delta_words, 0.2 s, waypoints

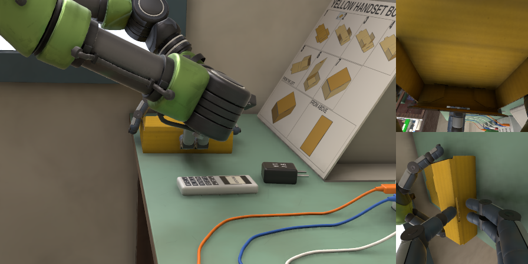R -1 247 973, -10 64 76, 9 77 -63, 14, tips 0 -17 146, 12 14 147, -12 14 147. L -13 272 1048, 5 87 -50, 99 2 14, 126, tips 0 94 133, 12 -91 135, -12 -90 136. Base. Camera 293, 1 25 97, 100 -4 0

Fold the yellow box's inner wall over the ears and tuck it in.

R left 1 down 9 away 4 tipaway 0 close 1t500501499i500500500m500500500 L down 1 tipaway 0t500499501i500502501m500500500 B500500500
